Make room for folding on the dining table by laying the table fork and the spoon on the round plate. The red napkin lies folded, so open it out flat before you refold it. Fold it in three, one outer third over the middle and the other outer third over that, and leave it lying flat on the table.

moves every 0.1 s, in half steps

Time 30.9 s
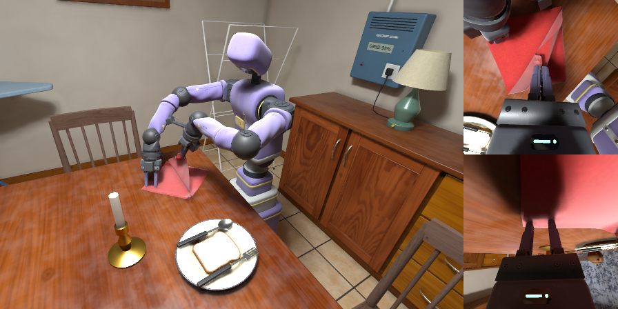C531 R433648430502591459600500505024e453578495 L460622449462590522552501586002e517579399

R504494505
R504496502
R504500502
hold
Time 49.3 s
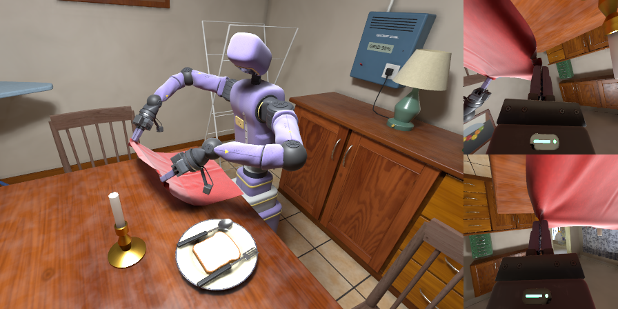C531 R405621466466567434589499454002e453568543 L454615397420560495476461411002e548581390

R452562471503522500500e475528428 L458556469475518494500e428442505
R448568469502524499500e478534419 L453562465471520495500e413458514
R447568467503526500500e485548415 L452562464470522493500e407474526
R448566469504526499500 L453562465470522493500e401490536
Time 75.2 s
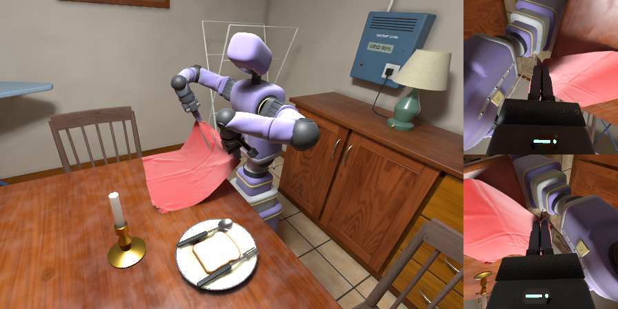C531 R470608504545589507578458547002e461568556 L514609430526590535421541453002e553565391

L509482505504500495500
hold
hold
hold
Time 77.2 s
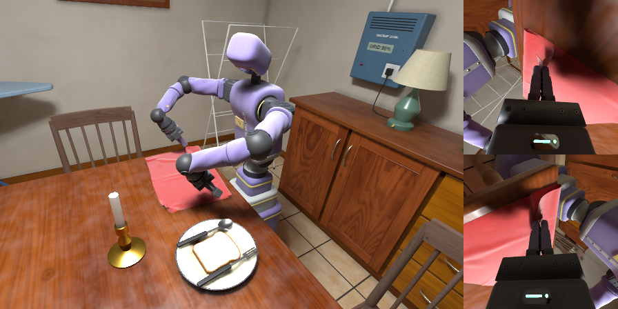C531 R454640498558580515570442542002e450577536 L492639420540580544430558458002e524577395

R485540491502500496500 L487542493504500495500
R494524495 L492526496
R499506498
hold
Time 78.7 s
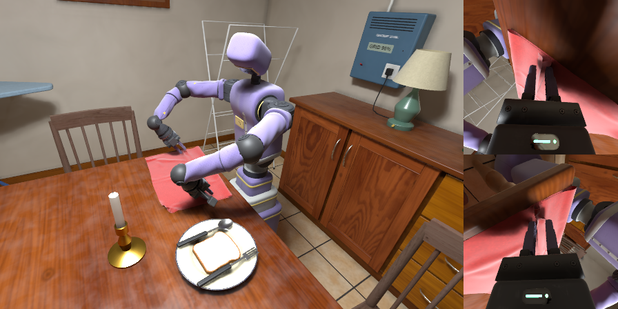C531 R451645496560579515569440541016e449581532 L489645419542579545432560459015e520582398

hold
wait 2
R505498504494500512504 L504498502491500512505
R506498505487500525508 L505498504484500525509
R509498505482500529500 L505496504482500529500
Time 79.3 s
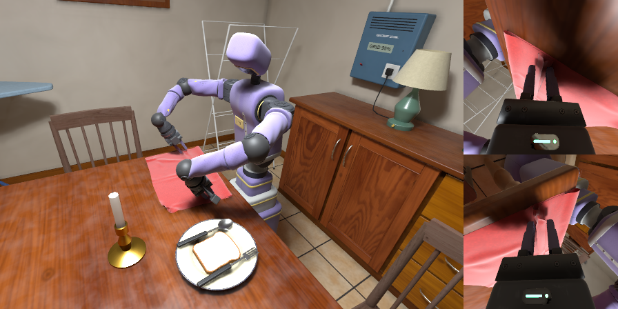C531 R452645497550586510575452545024e450579536 L490645419532586539425548455023e524579396

R509498505482500529507 L506498501482500529510
R508500504482500529500 L503500500482500529500e533482487
R507502502482500529503 L504502502484500528500
R504504502484500528500 L504504502484500528500
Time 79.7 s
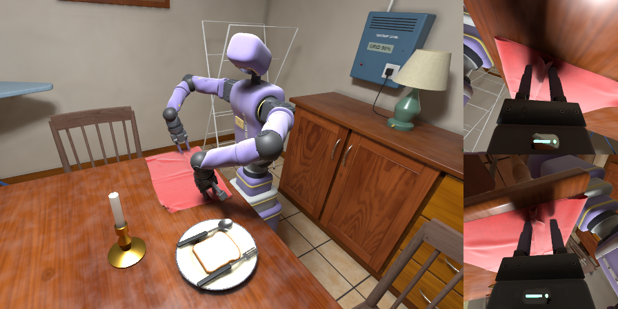C531 R453646498529596498583476550030e454577547 L490646420512596527417525450027e532575392

R503506500484500528500 L503506500482500529505
R503506500481500527500 L503506500482500529500
R500506500482500526500 L500504500485500527500
R483502491489500516500 L481502492492500516500
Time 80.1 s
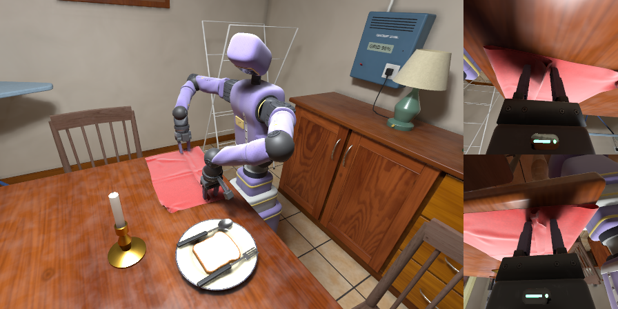C531 R453647497510598486586499551030e459578554 L490647419492599515414501448032e539575391

R464500480496500505503 L463500481498500507500
R454500473e476492463 L453502475
R452498474 L453500475
R453494475 L453492475
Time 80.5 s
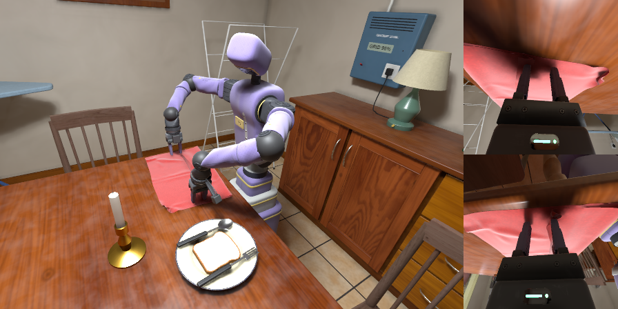C531 R442647492509598485586500551033e455577548 L479647414491598515414500449032e533575392

R452486474501500502497 L452484474497500500497
R440468465505500504500 L441468470495500496500
R429456457506500505491 L429456464492500496489
R418468452506500505500 L422470461492500496500
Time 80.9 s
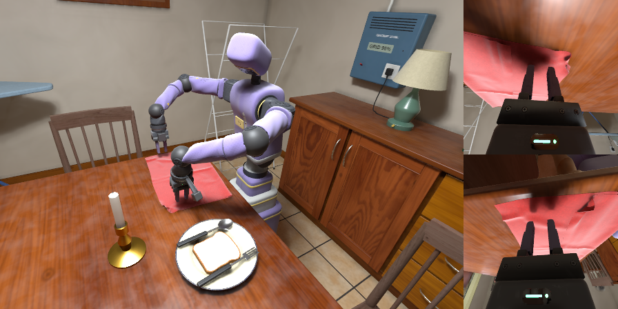C531 R427641483507599489586500552021e450575538 L464641406494599511414500449021e522574396

R417490455506500505500 L425490465493500498500
R450498471 L454498480
hold
hold
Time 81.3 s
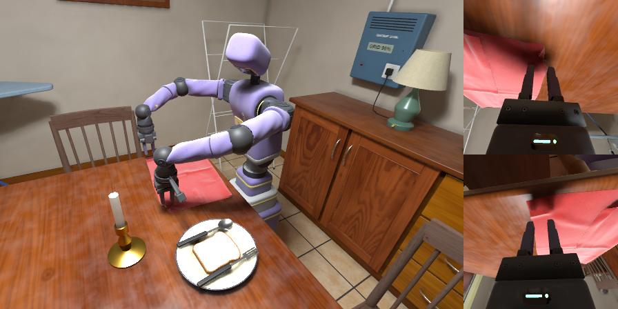C531 R417641478506599491586499552021e448576526 L455641403495599509414500449021e513577402

hold
L503498500
hold
R503500500
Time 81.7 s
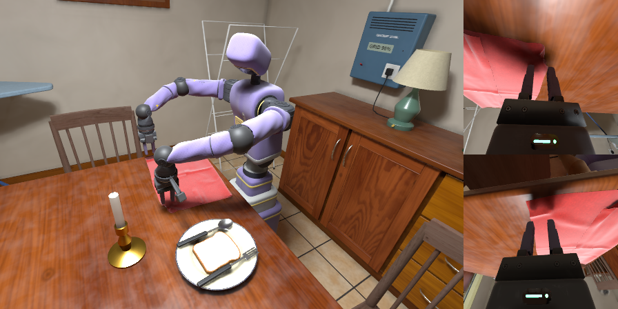C531 R418641478506599491586500551021e448576526 L455640403494599509414500449021e513577402

hold
hold
R538498524501500502500
R574496547504500502500e510480558
R586496555504500502500
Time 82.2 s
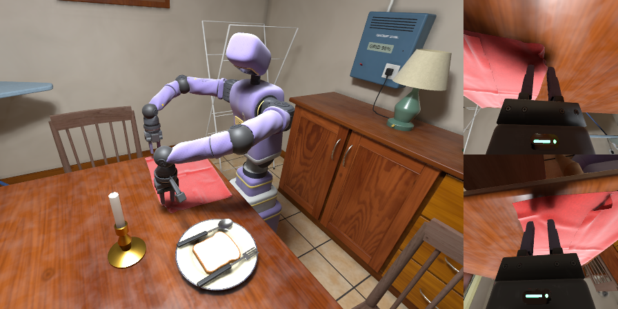C531 R425640483504600492586500552021e449574534 L455640403494599509414500449021e513576402

R586498555504502502500
R586498555504502502500 L503500500
R584500554504500499500
R582510553504500499500
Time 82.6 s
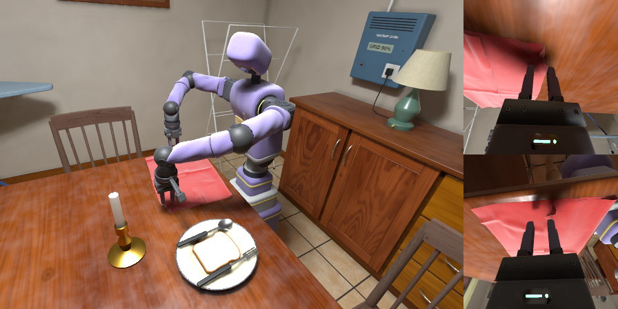C531 R443640495502600494586501551021e455573549 L455640403494599509414500449021e513576403

R576520550
R555532536502500499500
R526540518
R493528498
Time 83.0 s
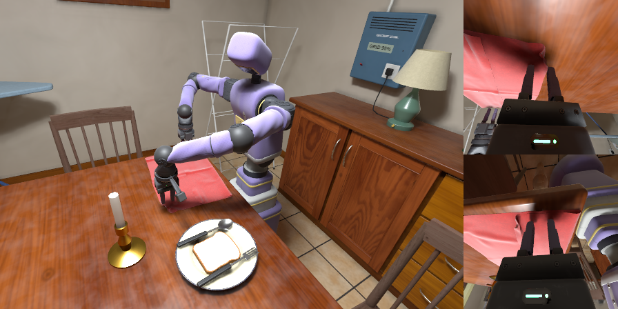C531 R454647502502600495586501551021e459577555 L456640403494599509414500449021e512576403

R471508485
R461498479
R459498479
R459498479
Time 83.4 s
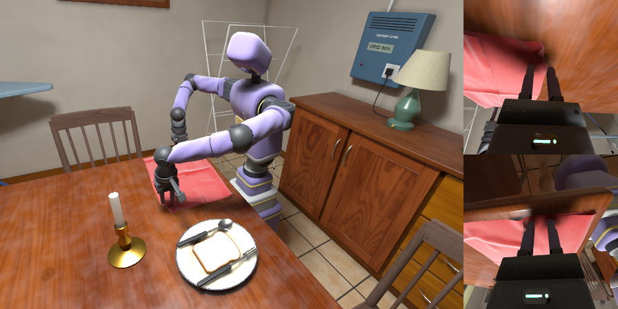C531 R446648498503600496586500551021e456577550 L455640403494599509414500449021e512576403

R460494478
R455482471
R448468465
R437470458
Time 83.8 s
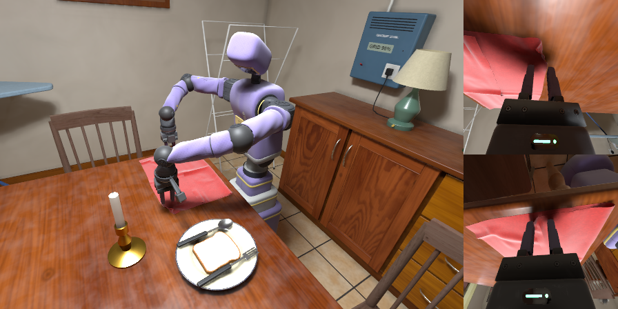C531 R437646493503600496586500551021e452576543 L455640403494599509414500449021e513576403

R428480452
R424492450
R428498452
R457500470
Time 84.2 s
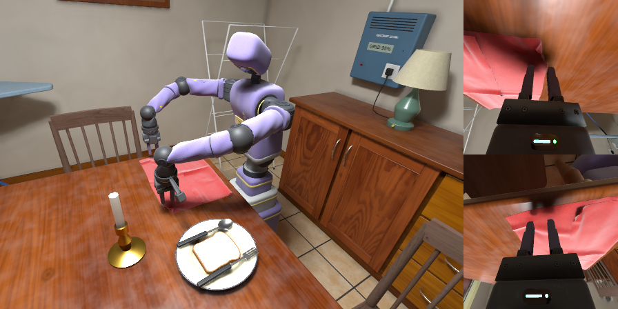C531 R418643481504600496586499551021e448577527 L455640403494599509414500449021e513576403

hold
hold
hold
hold
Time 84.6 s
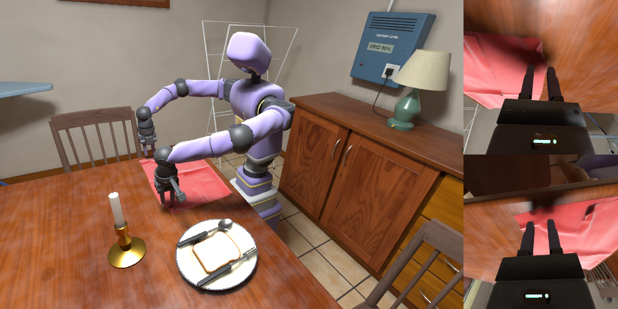C531 R417643480503600495586500551021e448577525 L456640403494599509414500449021e513576402

hold
R487510480 L510512497498492497503
R474522462500500503500 L515524493496486495504
R482530471 L511526494498488497500
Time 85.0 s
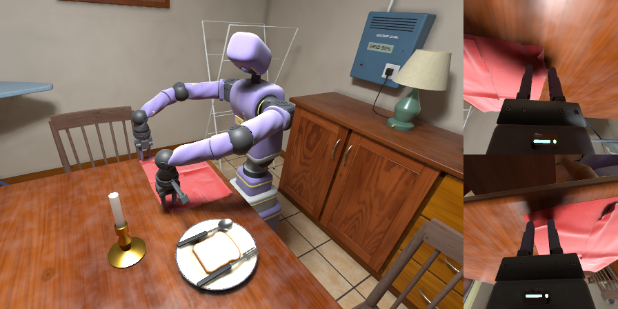C531 R413646475502600495586500551021e448580518 L457644401496600507418501443025e513578403

R497528490 L508522497497494500500
R503516500 L507520500497498500500
L504518502
L502512503
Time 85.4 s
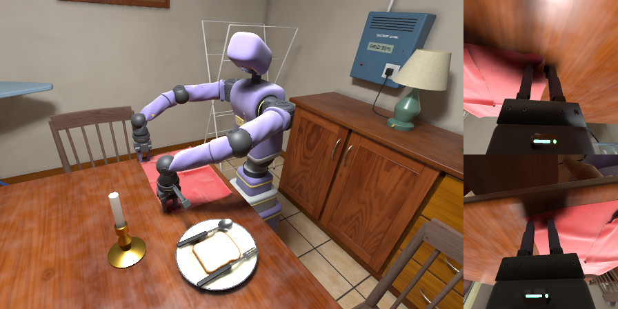C531 R412649474502600495586501551022e448582515 L457649401496600506419501442026e512580404

hold
hold
R504506502500500500490 L501500502500500500475
R504506502500500500490
R502506503500500500491 L504500502
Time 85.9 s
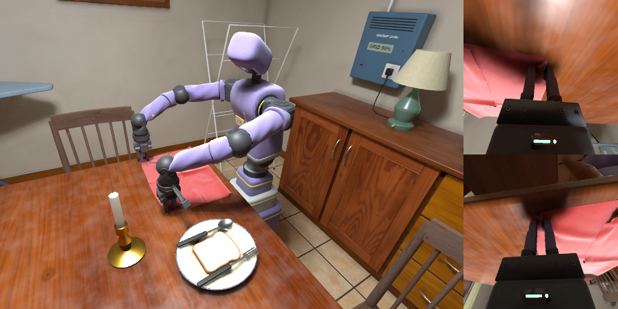C531 R412649474502600495586501551012e448583515 L457649401497600506419501442010e511581404

R502506503500500500494
R504506502500500500494
hold
hold
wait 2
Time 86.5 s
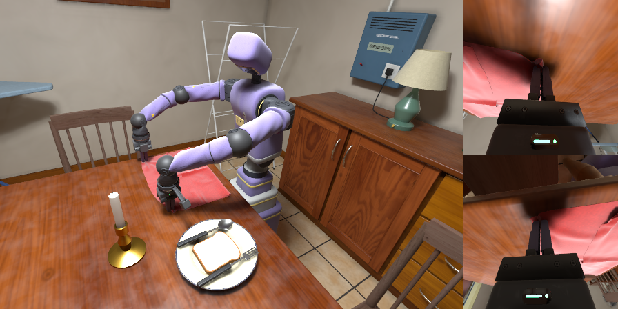C531 R412649474502600496586501551002e448583515 L457649401497600506419501442002e512581404

hold
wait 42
R503488500497500500500 L502484499500502500500
R503468498496500498500 L502466496501506502500
R505456496498500497495 L502456496501508502500
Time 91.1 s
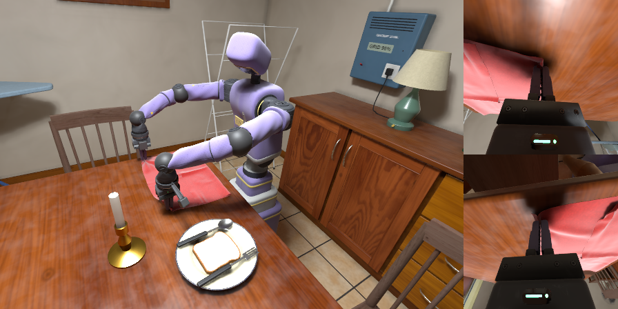C531 R412645473503600494586501551002e448581516 L457644400496600506417500444002e512579403

R505452496 L505454496501508502500
R503454498497500500500 L505456496501508502500
R503458498496500498500 L504460495501506502500
R504474499 L503476498500504500500
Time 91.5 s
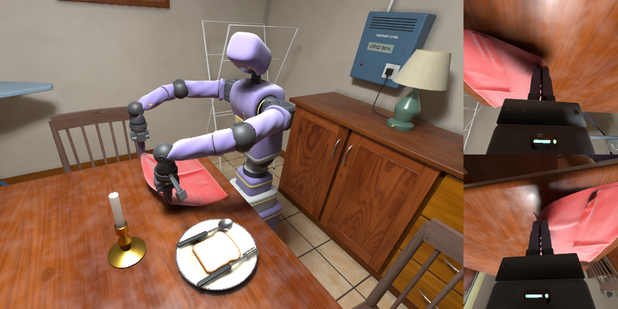C531 R412635472504600492586500551002e448577517 L457635399495600507414500448002e514574401

hold
hold
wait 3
R505498504 L505498504
hold
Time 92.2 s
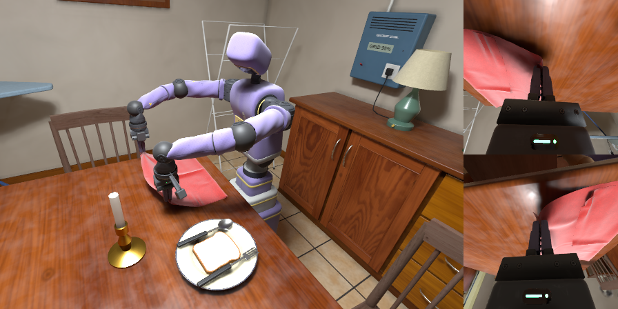C531 R412635473504600492586500551002e448576517 L457635399496600507414500449002e514574401

hold
hold
R536476523 L536476523
R567456544 L569456543
R584458557e510468585 L586458552
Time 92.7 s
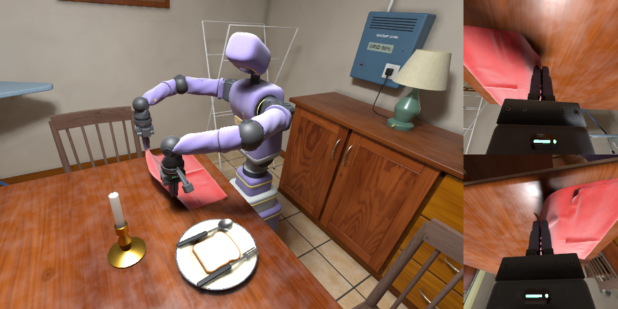C531 R418630477503600492586501551002e448572528 L464631403495600507414499449002e522569397

R585476558e516480573 L586476555e560480479
R579500553 L579500550e551490484
R572518548 L574518547e543500487
R566534543 L566534543e528510491
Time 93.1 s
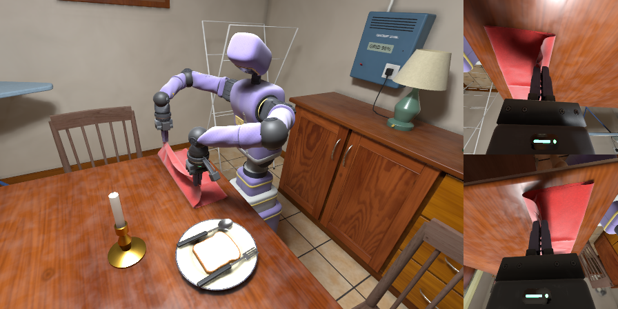C531 R435630488503600492586501551002e453570544 L481630414495600507414499449002e534567393

R561542539 L559542538
R546544530 L546544527
R531542521 L533542520
R525542516 L525542516
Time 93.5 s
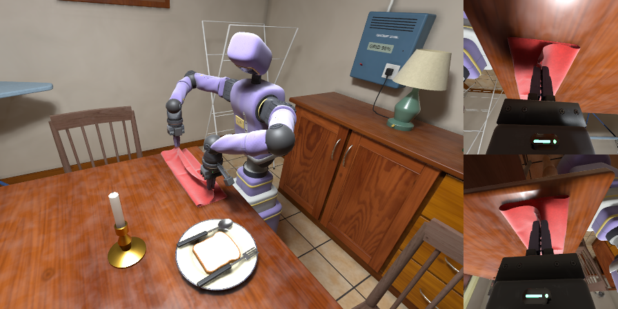C531 R445638494504600492586501551002e456574550 L490638420496600507414500449002e538570391

R521540514 L521540514
R513524507 L513524507
R505506504
hold
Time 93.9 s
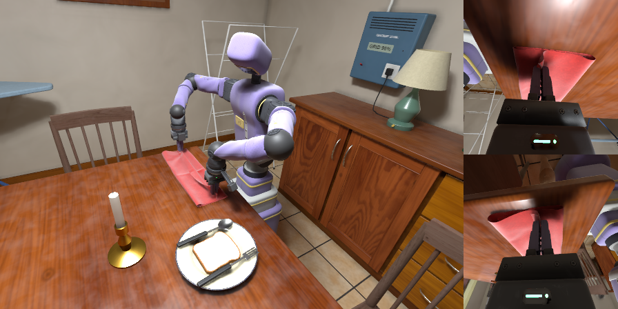C531 R448645496504600492586500551002e457576551 L493645422496600507414500449002e538573391

hold
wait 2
R500498500 L500500500
R499500498 L499500498
hold
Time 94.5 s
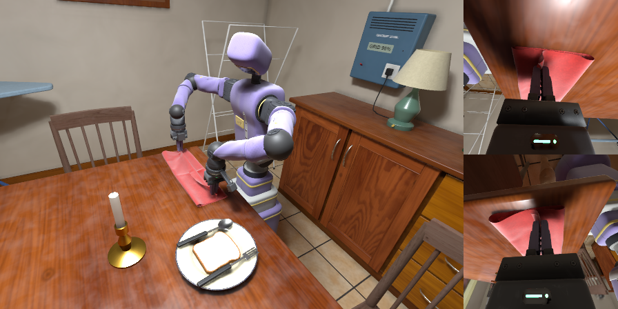C531 R447645496504600492586500551002e456576551 L493645422496600507414500449002e538573391

hold
L503498500
hold
R501498502500500500518 L503498500500500500518
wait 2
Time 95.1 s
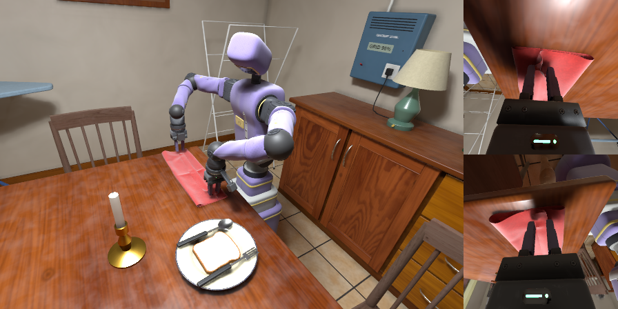C531 R447645496504600492586500551018e457576551 L493645422496600507414500449019e538573391

R503498500
hold
hold
R488494494504500502500 L499506496500500500510
R473490488507500502492 L498512494
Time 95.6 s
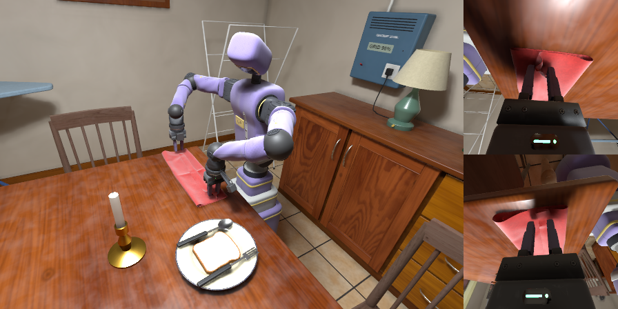C531 R445644495504600494586500551020e456576550 L493646421496600507414500449028e538574391

R469496483504500502500 L512508503503500498500
R472502484 L531500514505500494500
R483502491 L540496522505500491500
L540496522507500490500
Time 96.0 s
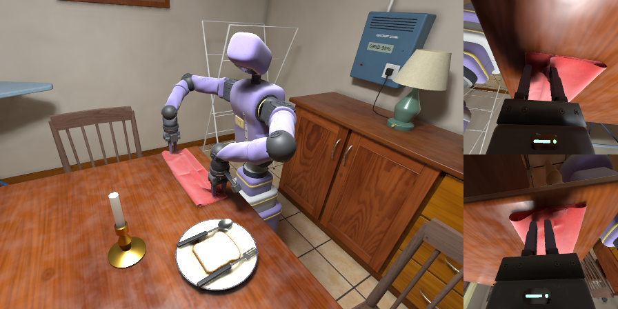C531 R440644493503600495586500551012e453576545 L499646424501599511414507449030e540574391

L539494521507500490500
R503498500 L536490520507500490500
L527470515510500493500
L516454511513498497500e520480500
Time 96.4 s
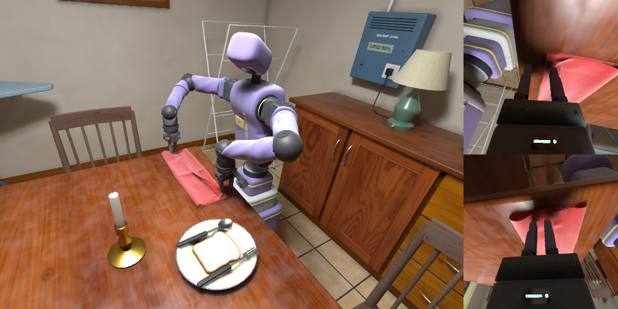C531 R440644492503600495586500551012e453576545 L505641427507598518415515449030e544574390

L509468505509498498500
L504488502504500499500
hold
hold
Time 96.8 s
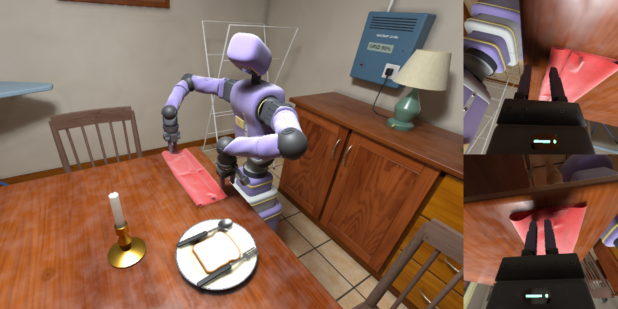C531 R440644492503600495586500551012e453576545 L506639428507598521415517449030e546572390

hold
hold
R524494512505500504540 L486502495492500503519
R548490523510500507540 L473506491485502507538
R552494525506500505540e508492517 L469506489480502507500
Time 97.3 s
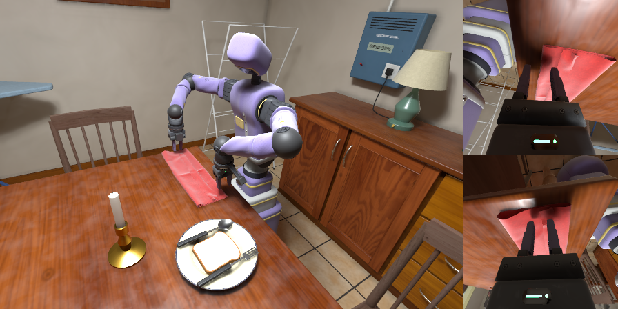C531 R446643495500600500586500551027e454576547 L502640426505599514415511449040e543571390

R546500520501500502540 L469508489480500507500
R528504514502500499534 L469516489480500507500
R510506507 L473522488482502506500
R504510502 L484516492
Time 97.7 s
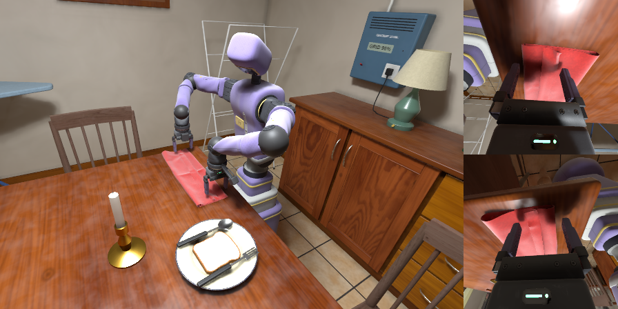C531 R451645498500600500586500551068e456575549 L495644424501600500414501449068e535571392

R503514500 L496508498497500502500
R503516500 L503510500
R503516500 L504514502
R503510500 L503516500
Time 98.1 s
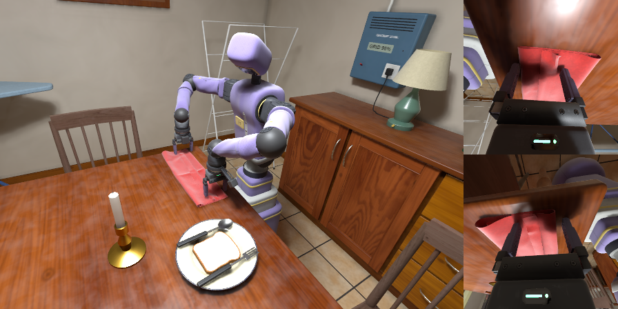C531 R451648498500600500586500551068e455577548 L495646424500600500414500449068e533573392

L503516500
L503510500
hold
hold
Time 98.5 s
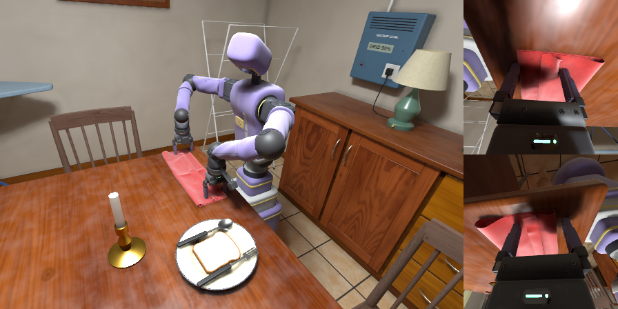C531 R451648498500600500586500551068e455577548 L495648424500600500414500449068e533574392

R509498505 L509498505
R515498509 L515498509
R519498511 L519498511
R519498511 L519500511
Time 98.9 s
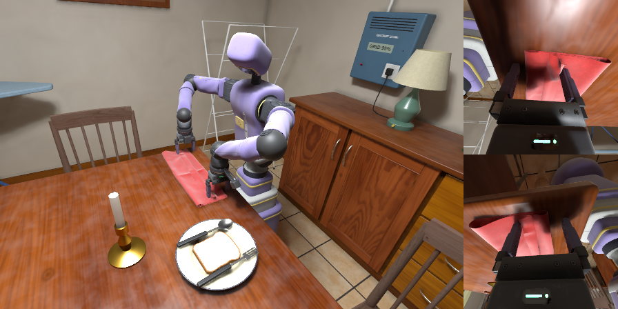C531 R454648499500600500586500551068e456577550 L498648426500600500414500449068e534574392

R519498511 L519500511
R517500509 L517498509
R512500506
L504500502
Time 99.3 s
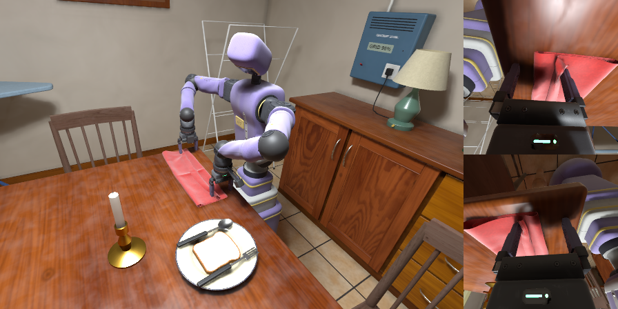C531 R456648501500600500586500551068e457578552 L500648427500600500414500449068e535575392

hold
hold
R508496504 L509496505502500499500
R513496507502500496500 L517496509502500496500
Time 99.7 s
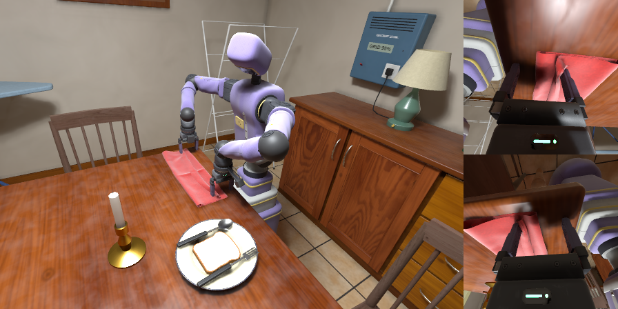C531 R457648501500600501586499551068e457578552 L501648428501600500414501449068e535575392

R515496509504500495500 L520496510504500495500
R515496509504500495500 L519496511504500495500
R517494509504500495500 L519494511504500495500
R519492511502500493500 L519494511504500495500
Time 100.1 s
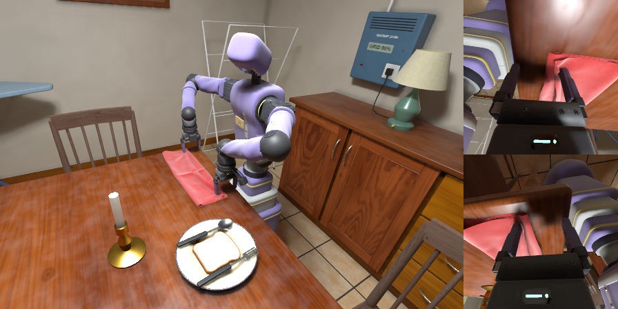C531 R460647503505600503586494551068e458578553 L505647430505600503414506449068e536575391

R519492511502500493500 L519494511504500495500
R517494509504500495500 L519494511504500492500
R517494509504500495500 L519494511504500492500
R517494509504500495500 L517494509504500495500
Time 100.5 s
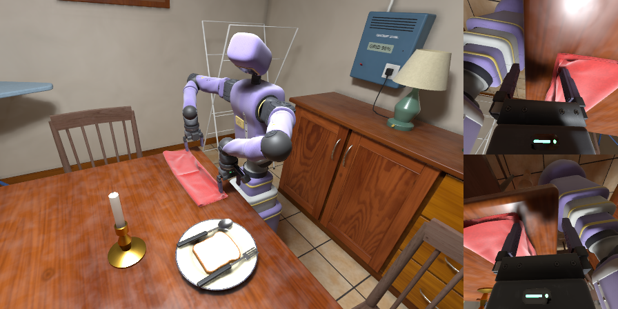C531 R463646505509599505585490551068e459578555 L508646432509599505415511449068e537575391

R512496506 L512496506
R505498504502500499500
hold
hold
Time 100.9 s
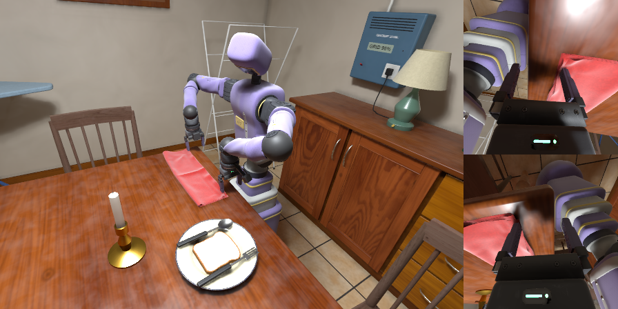C531 R465646506511599506585488551068e459578555 L509646432511599506415512449068e538575391

R503478500 L504478502
R502456499 L503456500
R492442496498500501500 L492442493498500501500
R478430491498500504500 L481430482498500504500
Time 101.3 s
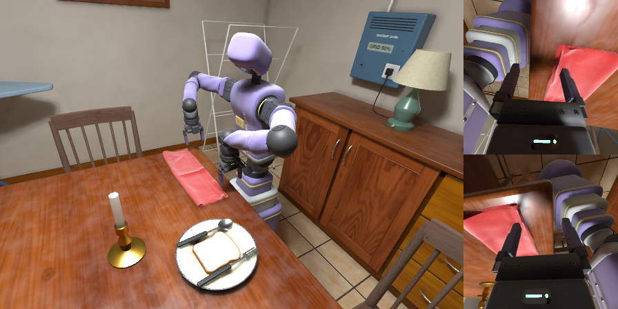C531 R463635505510599505585489551068e461575557 L508635431510599506415511449068e540571391

R469424489498500504500 L472422474496500505500
R465420487496500505500 L468420472496500505500
R461418485498500507500e495468486 L467420470496500505500
R465424487498500507500e493466485 L471424472496500505500
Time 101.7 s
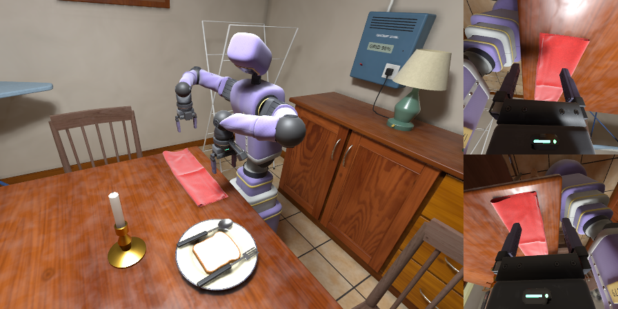C531 R455618502505600503586494551068e461570557 L501618425505600503414506449068e544563391

R478452491 L482452483
R493482498
L500496500
hold
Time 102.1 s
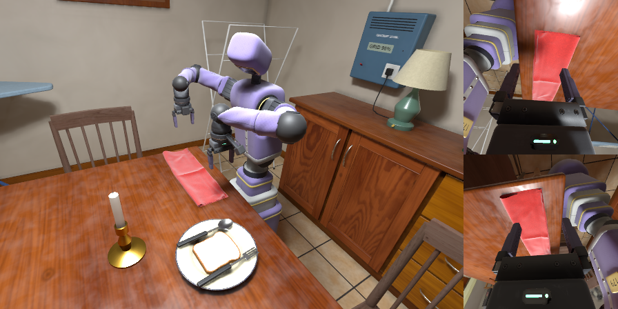C531 R453614502504600503586495551068e461567556 L499614423505600503414505449068e544561392

hold
L503500500
hold
hold
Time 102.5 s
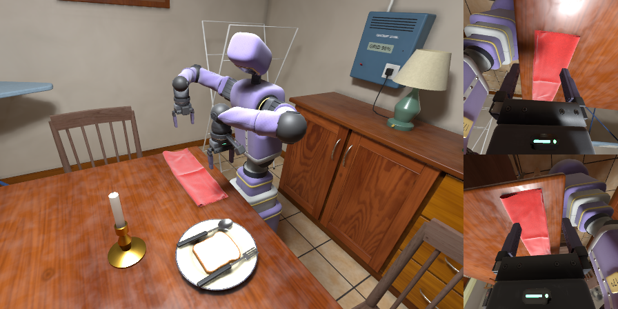C531 R453614502504600503586495551068e461567556 L499614423505600503414505449068e544561392

hold
hold
hold
